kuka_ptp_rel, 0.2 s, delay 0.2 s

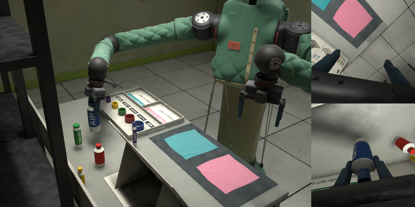R joints 55 67 -53 105 -112 91 -118, 764 -512 179, 18 -10 -98, 50 87 0, 51. L joints 74 40 -55 102 81 -115 57, 784 203 348, 0 0 -100, 0 100 0, 110. Torso joints 644. Base. Camera 1736 300 871, -79 -40 -47, -46 89 1

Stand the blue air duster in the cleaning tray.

R: PTP_REL {A1 -0.61, A2 1.43, A3 0.29, A4 4.40, A5 0.66, A6 0.72, A7 3.07}
R: GRIP(45.5)
L: PTP_REL {A1 0.00, A2 0.03, A3 0.02, A4 0.06, A5 0.02, A6 -0.01, A7 0.03}
